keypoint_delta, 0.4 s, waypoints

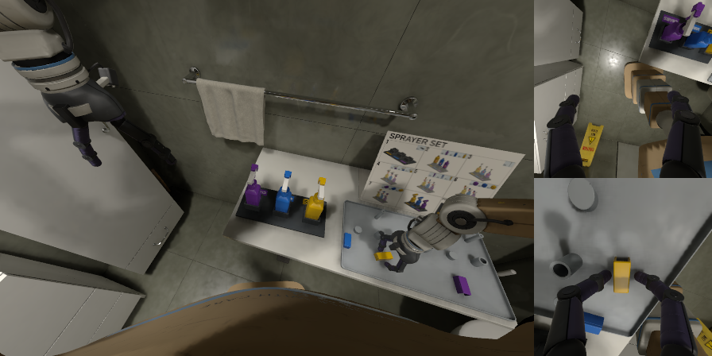R 411 660 161, 0 100 0, 5 0 -100, 33, tips 0 -25 146, 0 24 147. L -268 258 244, 0 100 0, 100 0 3, 126, tips 0 75 146, 0 -74 147. Base. Camera 684, 0 79 61, 100 0 0

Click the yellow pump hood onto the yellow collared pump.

R500500500500499488499499512t500506500i500494500 L500500500 B500500500
